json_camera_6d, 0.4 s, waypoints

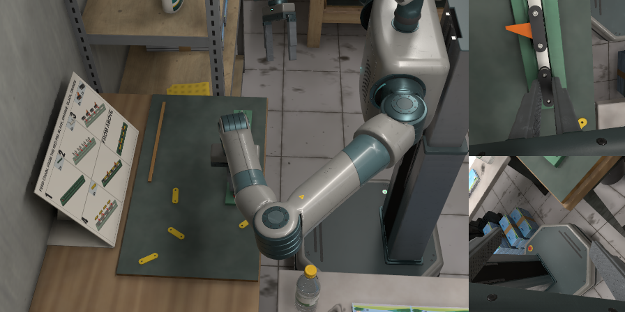R 151 -323 2004, 7 99 16, -46 -11 88, 128. L 6 86 1764, 3 61 79, 100 3 -6, 15. Base. Camera 1496, -3 -61 -79
{"right": {"position": [0.151, -0.323, 2.004], "rotation": [-0.883, 0.133, -0.449, -0.464, -0.110, 0.879], "gripper": 0.128}, "left": {"position": [0.006, 0.086, 1.764], "rotation": [0.063, -0.792, 0.608, 0.998, 0.034, -0.059], "gripper": 0.015}, "base": [0.000, 0.000, 0.000]}

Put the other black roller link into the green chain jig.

{"right": {"position": [0.152, -0.323, 2.004], "rotation": [-0.883, 0.133, -0.449, -0.464, -0.111, 0.879], "gripper": 0.128}, "left": {"position": [0.007, 0.090, 1.768], "rotation": [0.061, -0.791, 0.609, 0.998, 0.030, -0.062], "gripper": 0.009}, "base": [0.000, 0.000, 0.000]}
